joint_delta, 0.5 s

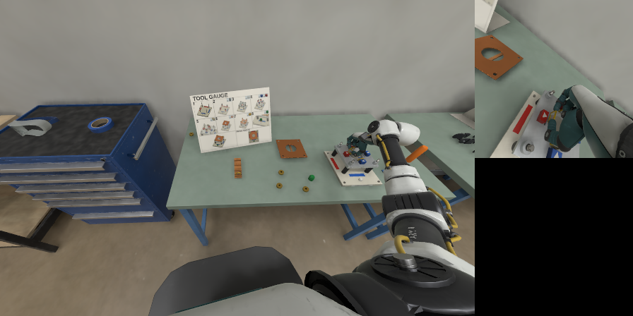R joints 29 55 59 56 -62 -16, 475 -666 950, 0 1 -100, 98 -20 0, 9, tips 18 29 106, 18 63 108, 6 44 66, -10 41 59, -22 41 54. Torso joints 402. Base. Head -12 48. Camera 73 -23 1502, 65 -14 -75, -21 -98 0

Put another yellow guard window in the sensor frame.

R491500504503511501496t500501499i501496498m500500500r500500500l500500500
